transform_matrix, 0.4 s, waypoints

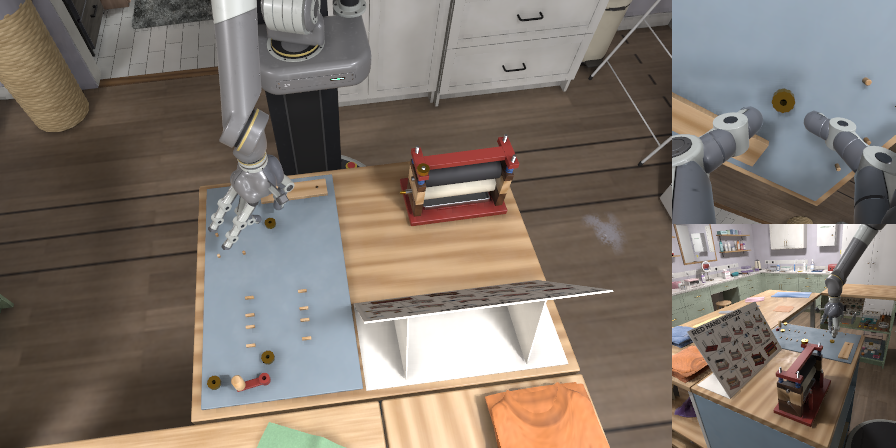R 460 -120 77, -1 0 -100, 50 -86 0, 37, tips 0 -32 176, 30 125 157, 0 29 178, -30 124 157. Base. Camera 1158 -5 1055, -54 4 -84, 13 99 -4
matrix: 0.863 0.505 -0.005 0.460 0.505 -0.863 0.000 -0.120 -0.005 -0.002 -1.000 0.077; gripper: 0.037; thumb: 0.000 -0.032 0.176; index: 0.030 0.125 0.157; middle: 0.000 0.029 0.178; ring: -0.030 0.124 0.157
base: 0.000 0.000 0.000

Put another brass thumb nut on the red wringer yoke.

matrix: 0.865 0.501 0.000 0.458 0.501 -0.865 0.003 -0.119 0.002 -0.003 -1.000 0.030; gripper: 0.038
